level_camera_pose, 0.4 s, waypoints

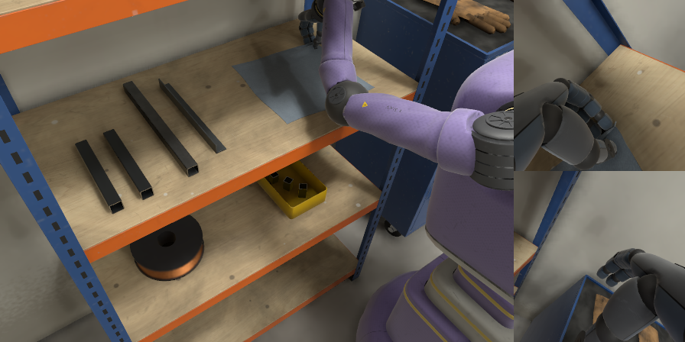R 442 355 1115, -1 100 0, -43 0 90, 83, tips 17 -11 104, 26 92 107, 7 92 107. L 154 633 1067, 0 100 0, 50 0 -86, 12, tips 16 -23 106, 26 -51 107, 7 -51 107. Camera 1596, 0 74 68, 100 0 0
R610589529499600500457500590083t500500500i500500500m500500500 L539658517500600500550500414012t500500500i500500500m500500500

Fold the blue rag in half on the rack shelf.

L539659517500600500550500414000t501491500i500509500m500509500
